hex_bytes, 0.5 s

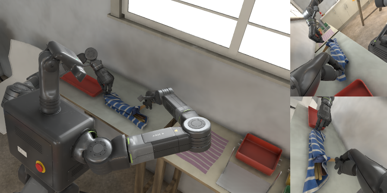R 79 904 1002, -9 99 11, -24 -13 96, 0, tips 35 69 110, 21 46 120, 5 36 116, -10 43 56, -22 42 51. L -160 932 1139, 6 100 -4, -75 7 66, 0, tips 13 -45 124, 25 -51 126, 7 -54 127, -10 -43 56, -22 -42 51. Base. Camera 1757, 4 64 77, 100 -7 0

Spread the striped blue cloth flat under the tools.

7DD7D87FC8197FB800FFF8008008008008008008008008008008008008008008007F181F808800800800FFF800800800800800800800800800800800800800800800800800800
